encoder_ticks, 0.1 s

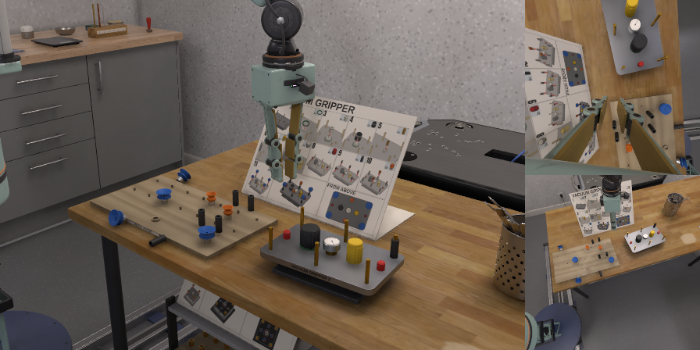R joints -34 54 94 -1 30 50, 733 467 155, 2 1 -100, -27 -96 -1, 26. Torso joints 252. Base. Camera 1532 -523 650, -61 70 -37, 75 66 0
1664,2666,3121,2040,2390,2619,26,252,0,0,2048

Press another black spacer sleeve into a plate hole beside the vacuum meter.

1639,2652,3178,2049,2360,2632,26,252,0,0,2048
